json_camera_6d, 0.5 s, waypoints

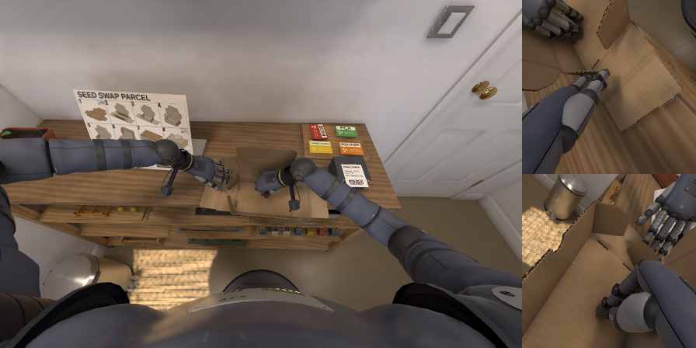R 19 80 708, 1 46 89, -99 -10 6, 0, tips 11 46 123, 21 43 123, 4 52 125, -13 51 122, -28 53 110. L -223 15 713, -30 22 93, -95 -16 -27, 28, tips 55 -104 74, 27 -143 97, 4 -151 105, -18 -145 97, -40 -123 85. Base. Head 0 56. Camera 1467, 0 -56 -83
{"right": {"position": [0.019, 0.080, 0.708], "rotation": [-0.118, 0.882, -0.456, -0.993, -0.101, 0.061], "gripper": 0.000, "thumb": [0.011, 0.046, 0.123], "index": [0.021, 0.043, 0.123], "middle": [0.004, 0.052, 0.125], "ring": [-0.013, 0.051, 0.122], "little": [-0.028, 0.053, 0.110]}, "left": {"position": [-0.223, 0.015, 0.713], "rotation": [-0.085, 0.962, -0.258, -0.950, -0.157, -0.271], "gripper": 0.028, "thumb": [0.055, -0.104, 0.074], "index": [0.027, -0.143, 0.097], "middle": [0.004, -0.151, 0.105], "ring": [-0.018, -0.145, 0.097], "little": [-0.040, -0.123, 0.085]}, "base": [0.000, 0.000, 0.000], "head": [0.001, 0.976]}

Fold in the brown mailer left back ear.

{"right": {"position": [0.019, 0.089, 0.717], "rotation": [-0.115, 0.875, -0.470, -0.993, -0.094, 0.066], "gripper": 0.000, "thumb": [0.017, 0.063, 0.116], "index": [0.020, 0.040, 0.120], "middle": [0.005, 0.045, 0.122], "ring": [-0.013, 0.051, 0.122], "little": [-0.028, 0.053, 0.110]}, "left": {"position": [-0.220, 0.025, 0.706], "rotation": [-0.123, 0.933, -0.339, -0.951, -0.208, -0.227], "gripper": 0.028, "thumb": [0.055, -0.104, 0.074], "index": [0.027, -0.144, 0.096], "middle": [0.004, -0.154, 0.101], "ring": [-0.018, -0.145, 0.097], "little": [-0.040, -0.123, 0.085]}, "base": [0.000, 0.000, 0.000], "head": [0.002, 0.976]}
